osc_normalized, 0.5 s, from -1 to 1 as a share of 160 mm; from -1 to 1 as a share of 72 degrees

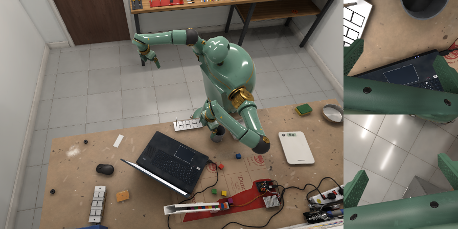R 505 -266 1024, -28 0 -96, -41 91 12, 110. L 387 273 922, 0 0 -100, 0 100 0, 110. Base. Camera 839 718 2036, -23 -47 -85, -90 44 0

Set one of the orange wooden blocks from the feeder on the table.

[0.000, 0.000, 0.000, 0.000, 0.000, 0.000, -1.00, 0.091, 0.131, -0.012, 0.000, -0.028, -0.014, -0.11, 0.000, 0.000, 0.000]
